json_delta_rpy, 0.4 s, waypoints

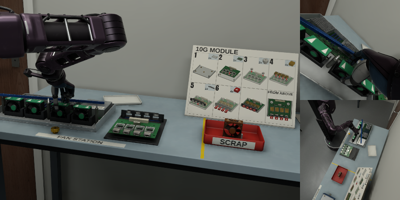R 498 -149 64, 1 0 -100, 100 -6 1, 45, tips 13 10 105, 20 67 105, 5 68 105, -8 34 53, -18 33 48. Base. Camera -508 -593 447, 94 12 -31, 14 -99 5

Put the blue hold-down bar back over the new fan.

{"arm": {"position": {"x": 0.0, "y": 0.0, "z": 8.0}, "grip": 0.55, "thumb": {"thumb_x": 0.1, "thumb_y": 0.1, "thumb_z": 0.0}, "index": {"index_x": 0.0, "index_y": -0.2, "index_z": 0.0}, "middle": {"middle_x": 0.0, "middle_y": -1.0, "middle_z": 0.0}, "ring": {"ring_x": 0.0, "ring_y": 0.2, "ring_z": 2.5}, "little": {"little_x": -0.1, "little_y": 0.1, "little_z": 1.7}}, "base": {"forward": -0.3, "left": 0.8, "turn_left": 0.0}}
